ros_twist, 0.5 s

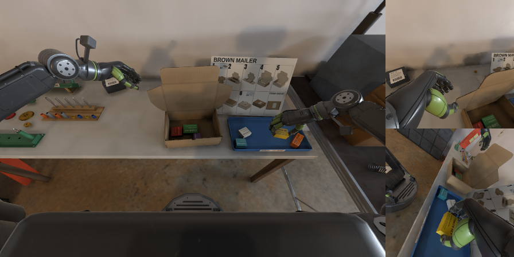R 418 -399 801, 0 0 -100, 21 98 0, 50, tips 15 15 124, 21 80 126, 4 80 125, -13 74 121, -27 76 109. L 548 227 969, 5 -64 -77, -100 -8 0, 33, tips 15 -23 124, 21 -70 126, 4 -70 125, -12 -70 122, -28 -72 109. Base. Head 0 55. Camera 94 -1 1299, 57 0 -82, 0 -100 0

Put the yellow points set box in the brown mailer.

right_twist: {linear: {x: 0.027, y: 0.126, z: 0.080}, angular: {x: 0.00, y: 0.00, z: -0.54}}
right_gripper: {position: 0.035}
right_thumb: {thumb_x: 0.000, thumb_y: 0.000, thumb_z: 0.000}
right_index: {index_x: 0.000, index_y: 0.000, index_z: 0.000}
right_middle: {middle_x: 0.000, middle_y: 0.000, middle_z: 0.000}
right_ring: {ring_x: 0.000, ring_y: 0.000, ring_z: 0.000}
right_little: {little_x: 0.000, little_y: 0.000, little_z: 0.000}
left_twist: {linear: {x: 0.000, y: 0.000, z: 0.000}, angular: {x: 0.00, y: 0.00, z: 0.00}}
left_gripper: {position: 0.032}
left_thumb: {thumb_x: 0.000, thumb_y: 0.000, thumb_z: 0.000}
left_index: {index_x: 0.000, index_y: 0.000, index_z: 0.000}
left_middle: {middle_x: 0.000, middle_y: 0.000, middle_z: 0.000}
left_ring: {ring_x: 0.000, ring_y: 0.000, ring_z: 0.000}
left_little: {little_x: 0.000, little_y: 0.000, little_z: 0.000}
cmd_vel: {linear: {x: 0.000, y: 0.000}, angular: {z: 0.000}}
head: {pan: 0.00, tilt: 0.00}
